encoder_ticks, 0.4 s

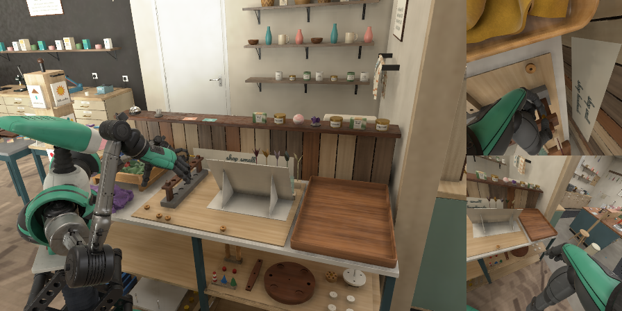R joints 92 72 -20 105 -83 115 -141, 362 -343 504, -1 26 -97, 100 0 -1, 96, tips 15 -12 123, 21 106 124, 4 106 125, -13 107 122, -28 104 102. L joints 42 55 2 44 80 -65 119, 600 645 139, 96 -25 -8, 6 -6 100, 0, tips 18 -35 106, 20 -54 108, 6 -45 62, -10 -43 56, -22 -42 51. Torso joints 254. Base. Camera 303 -1188 924, 28 87 -40, 95 -32 -5
3092,2865,1821,3241,1102,3361,441,96,15,-12,123,21,106,124,4,106,125,-13,107,122,-28,104,102,2525,2672,2071,2550,2958,1311,3406,0,18,-35,106,20,-54,108,6,-45,62,-10,-43,56,-22,-42,51,254,0,0,2048

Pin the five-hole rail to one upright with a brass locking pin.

3092,2866,1821,3241,1102,3361,441,96,15,-12,123,21,106,124,4,106,125,-13,107,122,-28,104,102,2535,2668,2068,2534,2961,1305,3386,0,19,-40,104,20,-48,105,7,-45,62,-10,-42,56,-21,-42,51,254,0,0,2048
